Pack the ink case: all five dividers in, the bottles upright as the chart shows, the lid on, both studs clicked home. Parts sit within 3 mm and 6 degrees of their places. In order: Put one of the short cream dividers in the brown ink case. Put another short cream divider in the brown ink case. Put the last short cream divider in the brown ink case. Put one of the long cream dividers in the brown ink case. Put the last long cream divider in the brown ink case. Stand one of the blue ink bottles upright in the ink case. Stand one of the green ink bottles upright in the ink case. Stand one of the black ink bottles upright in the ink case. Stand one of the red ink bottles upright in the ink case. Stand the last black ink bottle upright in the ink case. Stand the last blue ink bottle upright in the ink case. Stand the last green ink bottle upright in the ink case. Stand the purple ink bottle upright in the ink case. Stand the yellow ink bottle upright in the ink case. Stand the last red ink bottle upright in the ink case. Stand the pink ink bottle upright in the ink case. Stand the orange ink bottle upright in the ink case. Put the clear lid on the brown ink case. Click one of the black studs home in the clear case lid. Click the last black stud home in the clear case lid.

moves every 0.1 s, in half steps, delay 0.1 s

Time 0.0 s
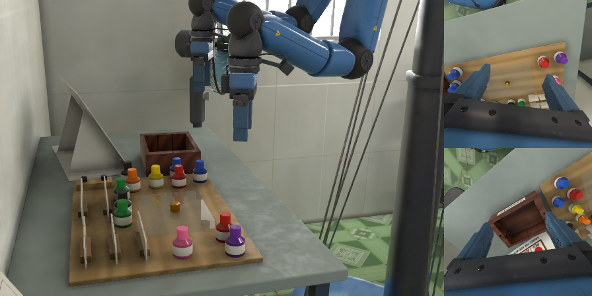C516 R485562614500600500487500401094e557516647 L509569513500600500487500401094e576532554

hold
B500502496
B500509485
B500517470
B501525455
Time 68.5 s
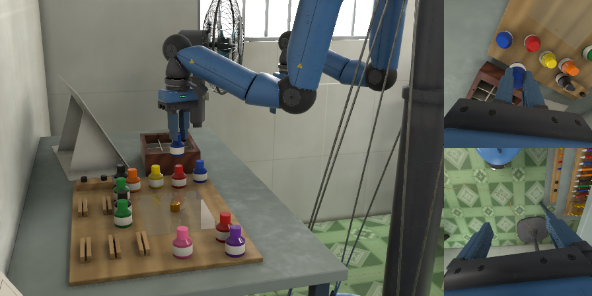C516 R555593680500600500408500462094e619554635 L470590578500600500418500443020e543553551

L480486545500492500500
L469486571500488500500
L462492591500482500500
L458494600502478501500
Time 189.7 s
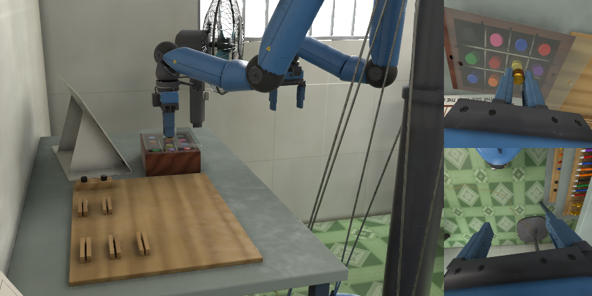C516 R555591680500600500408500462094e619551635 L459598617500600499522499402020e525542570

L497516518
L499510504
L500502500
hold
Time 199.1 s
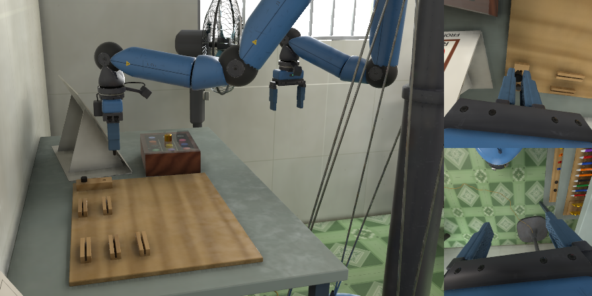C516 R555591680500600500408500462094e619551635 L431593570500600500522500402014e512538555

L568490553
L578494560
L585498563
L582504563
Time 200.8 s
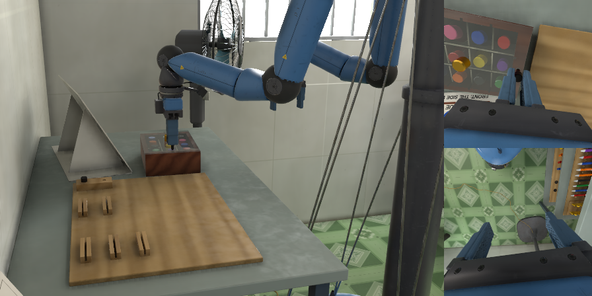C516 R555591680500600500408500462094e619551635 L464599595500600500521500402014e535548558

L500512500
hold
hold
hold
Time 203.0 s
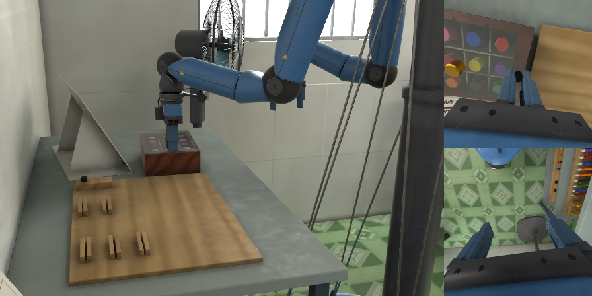C516 R555591680500600500408500462094e619551635 L463603594500600500521500402024e536548558

hold
hold
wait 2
L500488500
L498476499
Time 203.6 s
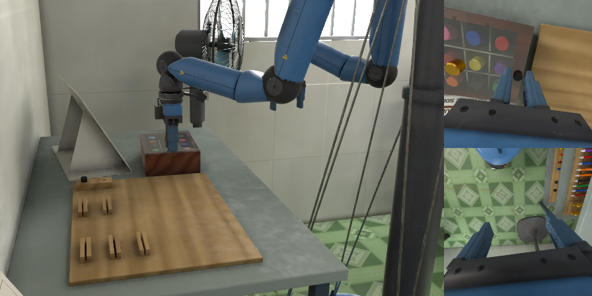C516 R555591680500600500408500462094e619551635 L463602594501600500521500402024e535548558

L486472485
L470476466
L448484446
L429492430500500500506
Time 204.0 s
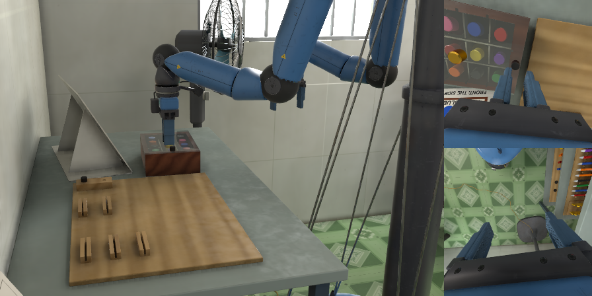C516 R555591680500600500408500462094e619551635 L459597589500600500521500402024e531547557

L417498431
L413500436
L410500441
L409500445
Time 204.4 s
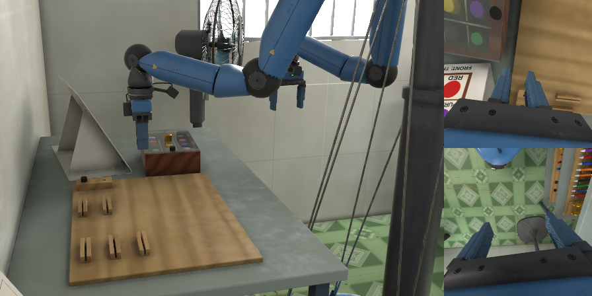C516 R555591680500600500408500462094e619551635 L440596575501600501521501402030e517541556

L403500451
L402498455
L413496463
L430496470
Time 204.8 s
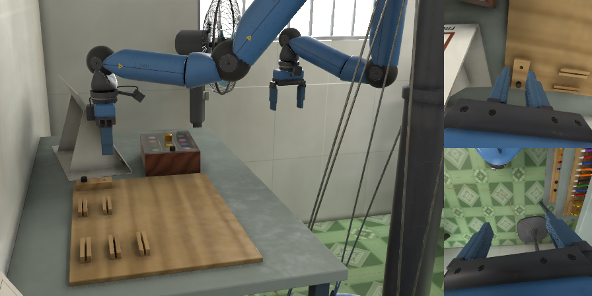C516 R555591680500600500408500462094e619551635 L420596564501600501521500402030e498528554

L449498481
L466500488
L485500497
L496498499
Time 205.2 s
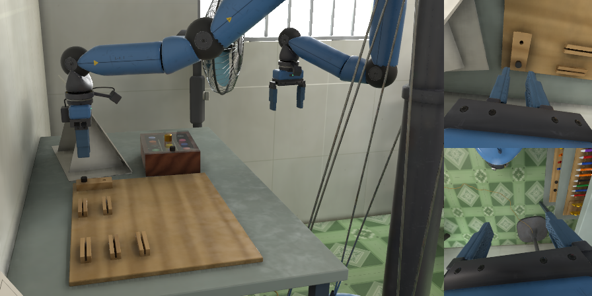C516 R555591680500600500408500462094e619551635 L410596560501600500521500402030e489519553

hold
hold
R500504500 L502506501500498500500
R500518500e500518500 L502518501e500518500
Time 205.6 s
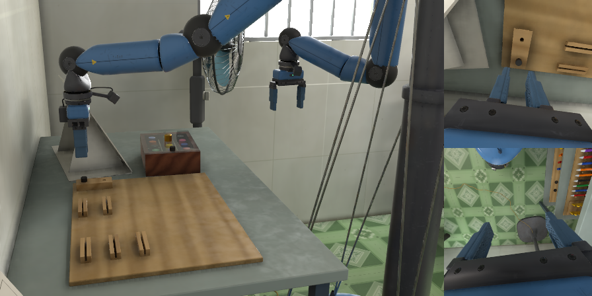C516 R555591680500600500408500462094e619551635 L409597560500600500522500402030e489519553

R501534498e500536500 L500534500e500536500
R500544500e500544500 L500544500e500544500
R499544502e500542500 L499544502e499540502
R500538500e499540502 L500538500e500540500
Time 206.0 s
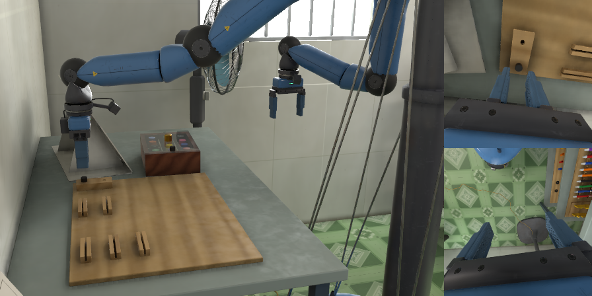C516 R555600680500600500408500462094e619560635 L410606560500600500522500402030e488528553

R501526498e499532502 L500524500e503536500
hold
hold
R500498500
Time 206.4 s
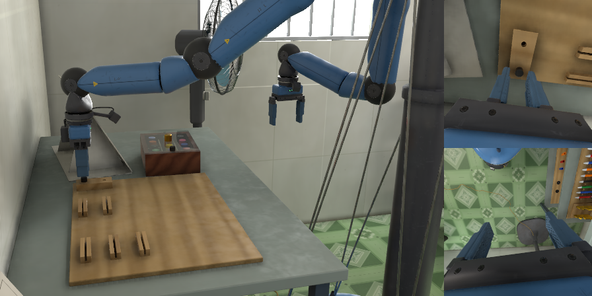C516 R555603680500600500408500462094e619564635 L409609560500600500522500402030e489532553

hold
hold
L501510498
L502520497
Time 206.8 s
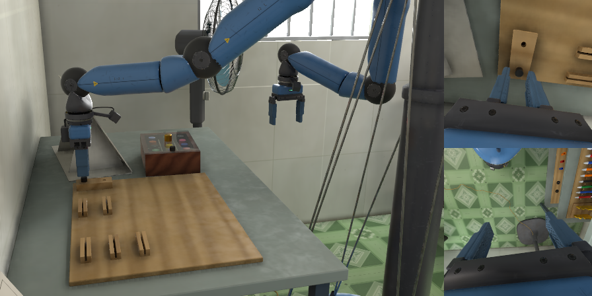C516 R555603680500600500408500462094e619564635 L410610560500600500522500402030e489532553

L502520497
L501514498
L501508498
L500502500
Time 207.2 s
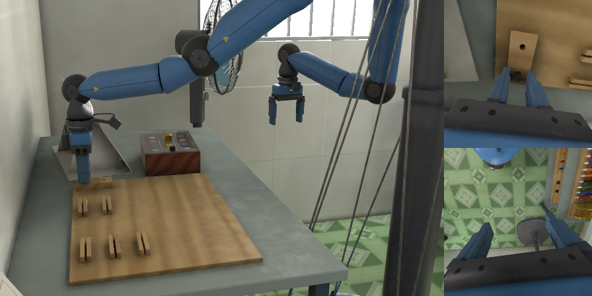C516 R555603680500600500408500462094e619564635 L410613560500600500522500402030e488531553

hold
L500500500500500500470
L500500500
hold
hold
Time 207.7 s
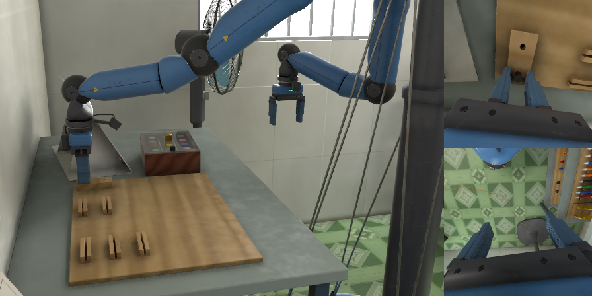C516 R555603680500600500408500462094e619564635 L410613560500600500522500402015e488531553

hold
hold
L500496500
L501482498
L503468500
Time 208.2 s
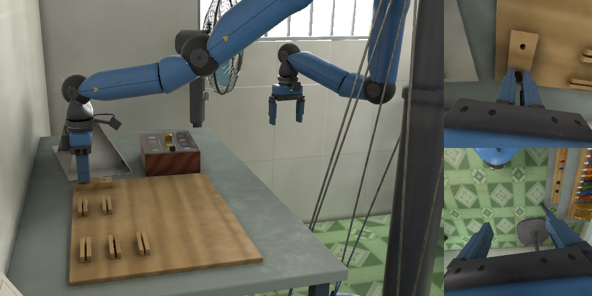C516 R555603680500600500408500462094e619564635 L410613560500600500522500402014e488532553

L501460498
L500460500
L500474500
hold
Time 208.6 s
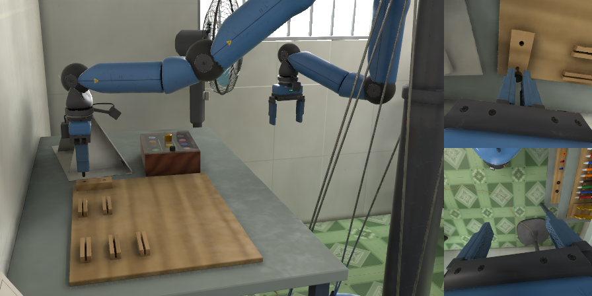C516 R555603680500600500408500462094e619564635 L410604559500600500522500402014e490534553

hold
hold
L502480504
L509462509
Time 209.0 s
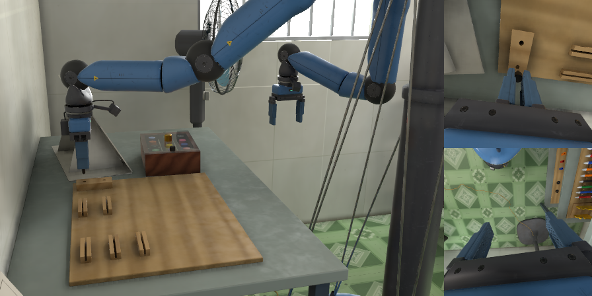C516 R555603680500600500408500462094e619564635 L410604559501600500522500402014e491534553

L523458516
L535464523
L547470534
L558478543
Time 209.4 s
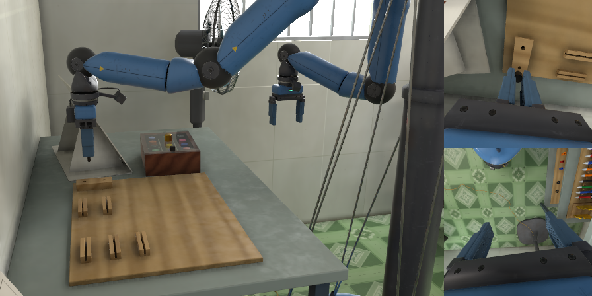C516 R555603680500600500408500462094e619564635 L415595564500600500522500402014e498541555

L565486554
L569490559
L569492566
L567494572
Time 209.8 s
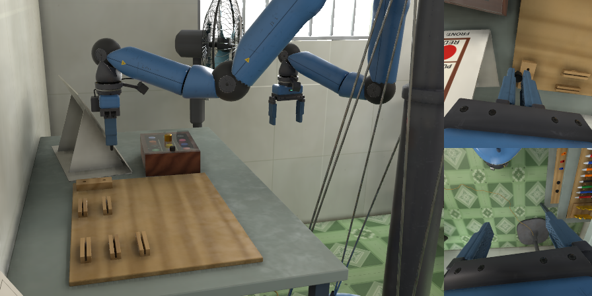C516 R555603680500600500408500462094e619564635 L430592576500600500522500402014e509549559

L561496580
L558498588
L553498594
L548498598
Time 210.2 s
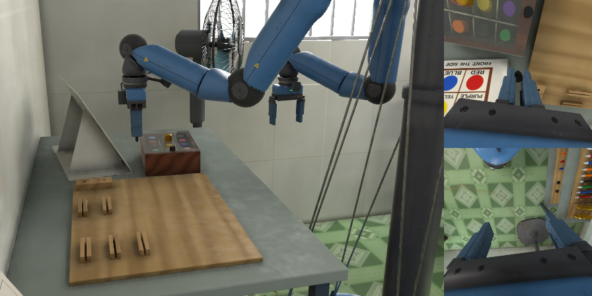C516 R555603680500600500408500462094e619564635 L443591594500600500522500402014e516552565

L543500599
L534504600
L525504603
L518504603
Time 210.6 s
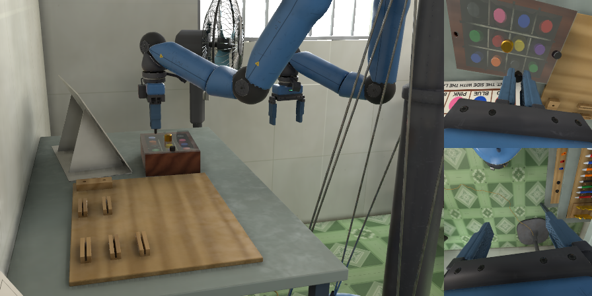C516 R555603680500600500408500462094e619564635 L452592616500600500522500402014e517549575

L507504601
L502506594
L498510579
L496518561
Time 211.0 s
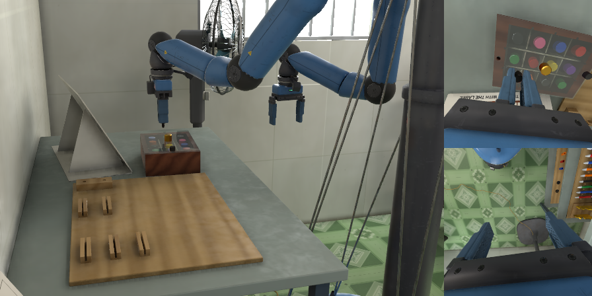C516 R555604680500600500408500462094e619564635 L453593638501600500522499402014e513541587

L497524535
L498524513
L498514503
L498504499
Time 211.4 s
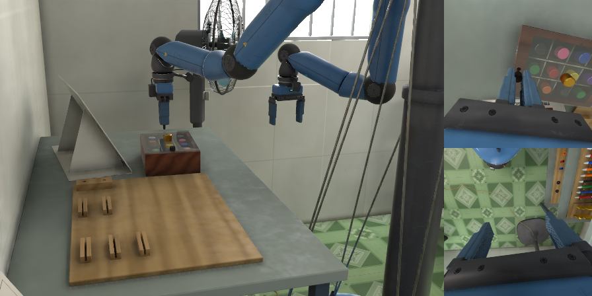C516 R555604680500600500408500462094e619564635 L453598644501600500522500402014e512539590

hold
hold
L503502500
L504506498
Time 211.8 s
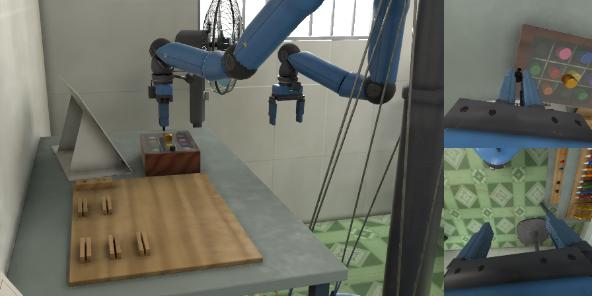C516 R555603680500600500408500462094e619564635 L452598644500600500522500402014e512539590

L504512498
L504516498
hold
L500504500
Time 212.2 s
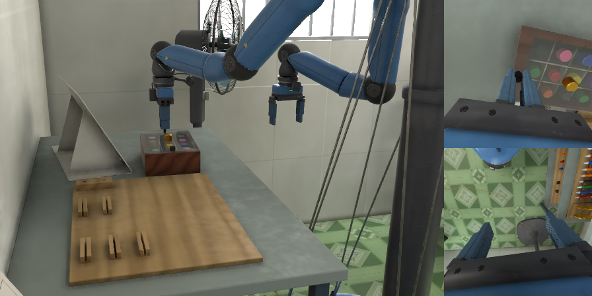C516 R555603680500600500408500462094e619564635 L453601644500600500522500402014e513539589

hold
hold
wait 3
L502496501
hold
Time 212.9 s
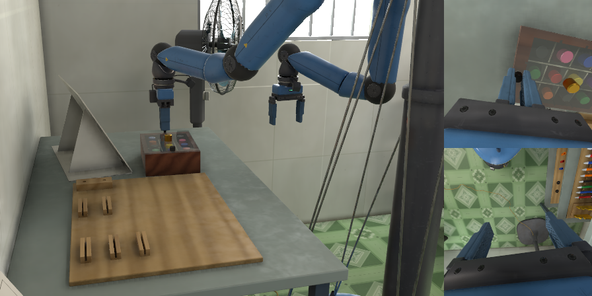C516 R555603680500600500408500462094e619564635 L453601644500600500522500402014e513539589

hold
hold
L500506500
L500514500
L500516500
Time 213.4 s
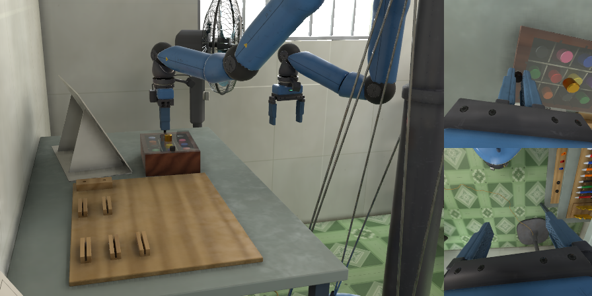C516 R555603680500600500408500462094e619564635 L453602644500600500522500402014e512539589

L501514498
hold
hold
hold
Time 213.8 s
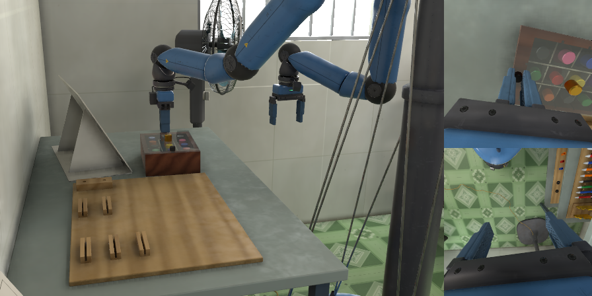C516 R555603679500600500408500462094e619564635 L453603644500600501522501402014e512539589

L500506500
L500502500
L500500500
L500496500
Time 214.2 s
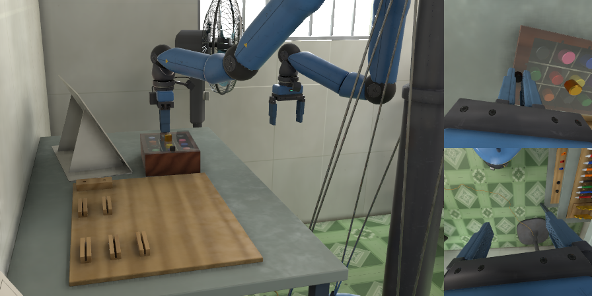C516 R555604680500600500408500462094e619564635 L453603644500600500522500402014e512539589

hold
hold
L500496500500500500515
L500496500500500500510
hold
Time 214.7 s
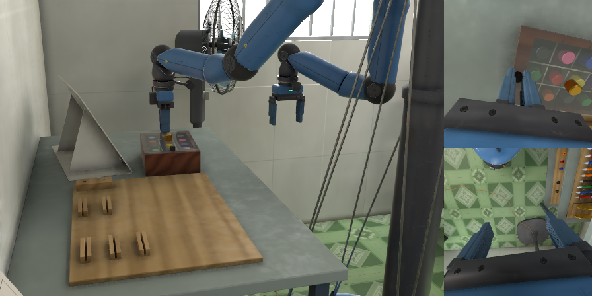C516 R555603680500600500408500462094e619564635 L453603644500600500522500402019e512539589

hold
hold
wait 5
L503500500
hold
